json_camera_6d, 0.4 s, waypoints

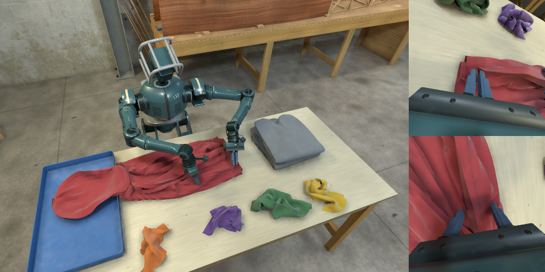R -47 226 1333, 21 71 67, 30 60 -74, 60. L 172 155 1406, 5 100 0, -95 5 -31, 7. Base. Camera 1938, 0 -71 -70
{"right": {"position": [-0.047, 0.226, 1.333], "rotation": [0.930, -0.357, 0.089, 0.302, 0.601, -0.740], "gripper": 0.060}, "left": {"position": [0.172, 0.155, 1.406], "rotation": [0.305, -0.015, -0.952, -0.951, 0.047, -0.305], "gripper": 0.007}, "base": [0.000, 0.000, 0.000]}

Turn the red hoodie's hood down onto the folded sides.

{"right": {"position": [-0.047, 0.225, 1.333], "rotation": [0.930, -0.357, 0.088, 0.301, 0.600, -0.741], "gripper": 0.022}, "left": {"position": [0.173, 0.155, 1.406], "rotation": [0.305, -0.015, -0.952, -0.951, 0.047, -0.305], "gripper": 0.008}, "base": [0.000, 0.000, 0.000]}
